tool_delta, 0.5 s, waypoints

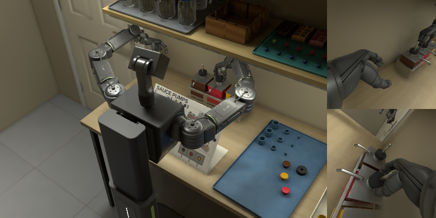R 231 1195 1591, 1 100 -1, -56 1 83, 41, tips 12 11 105, 20 65 106, 6 64 106, -8 34 56, -18 33 50. L -82 1149 1779, 39 76 -51, -80 0 -60, 49, tips 13 -8 104, 20 -70 106, 5 -70 106, -8 -34 55, -18 -33 50. Base. Camera 1391, -4 66 75, 100 6 0

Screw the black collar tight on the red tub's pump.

R500500499500501608482t503518497i499490498m500492498r500500496l501500496 L501500500500499500499t500501500i500500500m500500500l500500500 B500500500
